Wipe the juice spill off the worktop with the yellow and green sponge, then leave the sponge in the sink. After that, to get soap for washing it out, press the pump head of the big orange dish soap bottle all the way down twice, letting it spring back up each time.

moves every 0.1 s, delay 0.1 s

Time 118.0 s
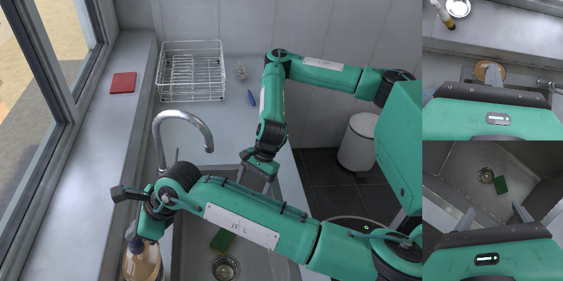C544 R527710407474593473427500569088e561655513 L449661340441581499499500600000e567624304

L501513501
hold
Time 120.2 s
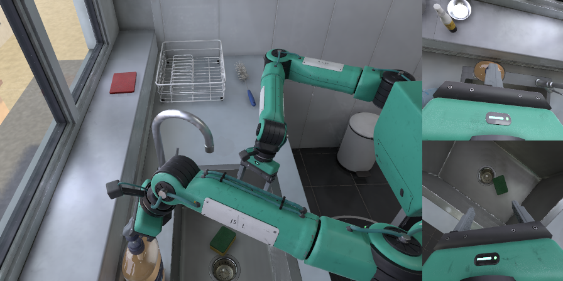C544 R527710407475593473427500569088e561655513 L449659340442582499499500600000e567624305

L502517501e497506501
L502518501e496508501
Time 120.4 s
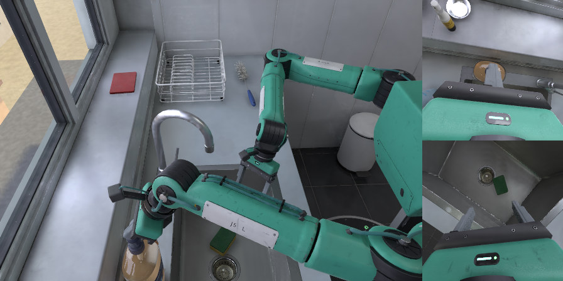C544 R527710407474593473427500569088e561655513 L449660340442581499499500600000e567624304

L501515500e496508502
L501513499
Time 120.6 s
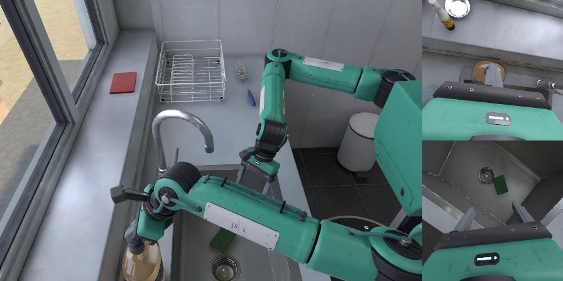C544 R527710407474593473427500569088e561655513 L449661340441581499499500600000e567624304

hold
hold
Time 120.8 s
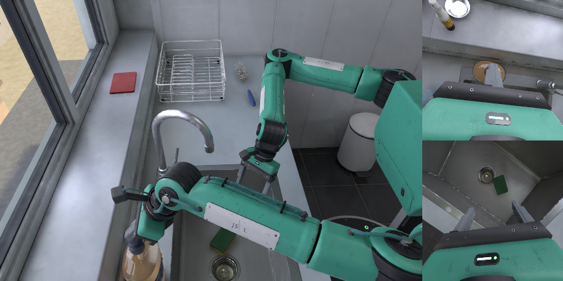C544 R527710407474593473427500569088e561655513 L449661340441581499499500600000e567624304

hold
hold
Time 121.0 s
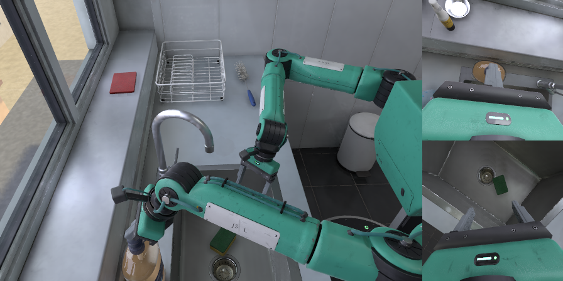C544 R527710407474593473427500569088e561655513 L449661340441580499499500600000e567624304

hold
hold
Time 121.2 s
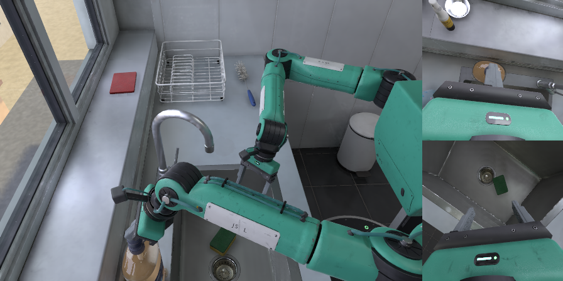C544 R527710407474593473427500569088e561655513 L449661340441580499499500600000e567624304

L501502499500500497514
L502490499500500497526
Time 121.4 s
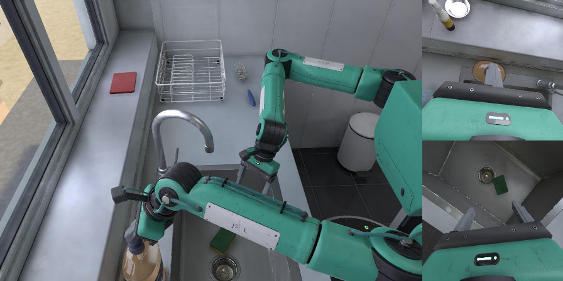C544 R527710407475593473427500569088e561655513 L449661340441581500499500600004e567624304

L504478500
L509471500500500499522
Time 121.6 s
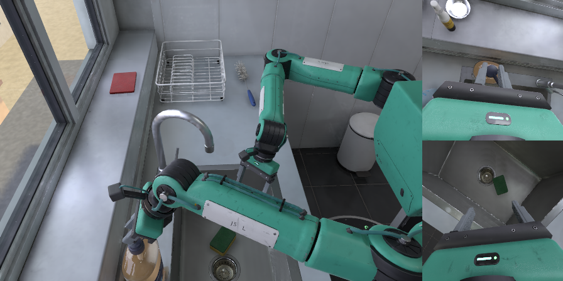C544 R526711407475593473427501569088e561655513 L449657340443582499499500600026e567623305

L525469501e512482490
L541474502500500500522e522479476
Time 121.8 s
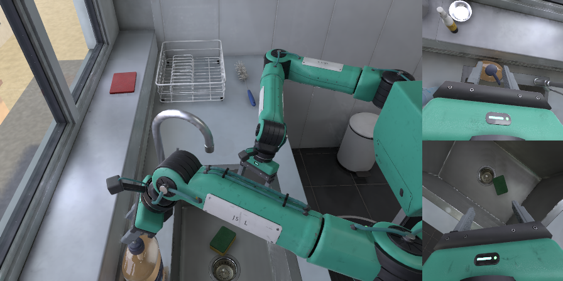C544 R526710407475593473427501569088e561655513 L453651340443582500499500600047e570619303

L549478502e526482470
L549482502500500500512e525486472
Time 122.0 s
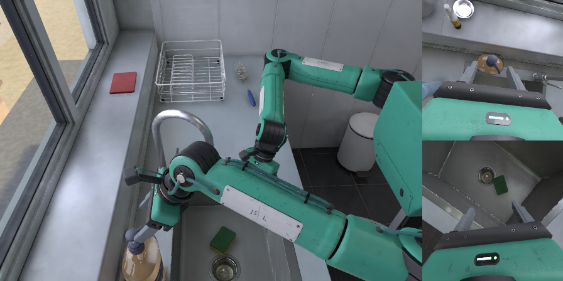C544 R527710407474593473427500569088e561655513 L466645341442582499499500600078e576614295

L541486501e521490478
L531490501e515494485
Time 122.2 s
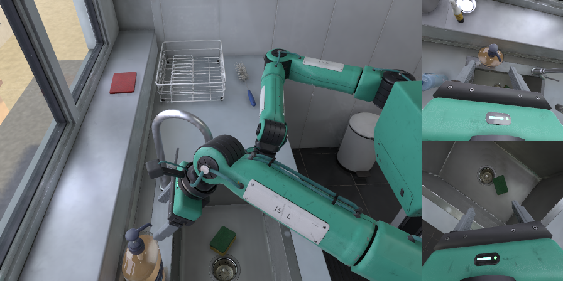C544 R527710407475593473427500569088e561655513 L472643341442581499499500600079e581612290

L518495501
hold
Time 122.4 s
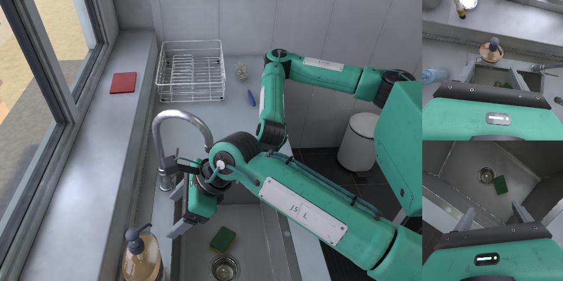C544 R527710407475593473427500569088e561655513 L476642341442582499499500600079e583611287

hold
hold
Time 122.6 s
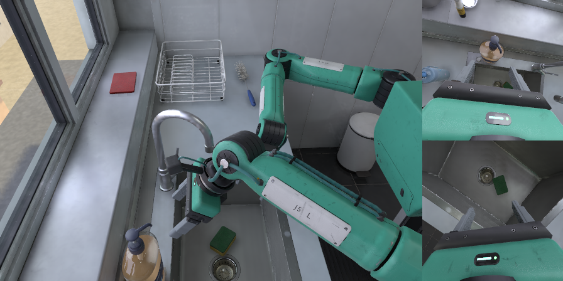C544 R527710407475593473427500569088e561655513 L476642341443582499499500600079e584611287

hold
hold
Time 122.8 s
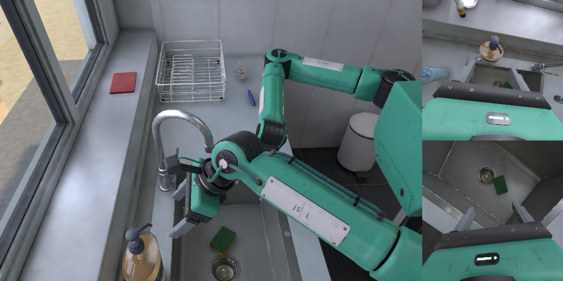C544 R527710407475593473427500569088e561655513 L476642341443582499499500600079e584611287

hold
hold
